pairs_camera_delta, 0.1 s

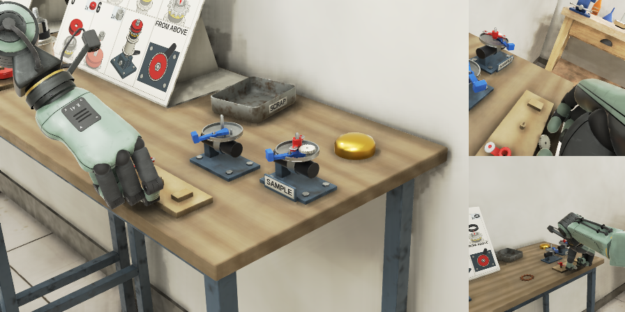R -133 55 1003, 24 79 57, 66 30 -69, 14, tips 22 33 128, 23 80 130, 8 52 89, -13 49 79. Camera 484, -5 -90 -43

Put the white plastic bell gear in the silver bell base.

position x=+1 y=+1 z=+1 grip=+3 thumb thumb_x=+0 thumb_y=-2 thumb_z=+0 index index_x=+0 index_y=+2 index_z=+0 middle middle_x=+0 middle_y=+0 middle_z=+0 ring ring_x=+0 ring_y=+0 ring_z=+0
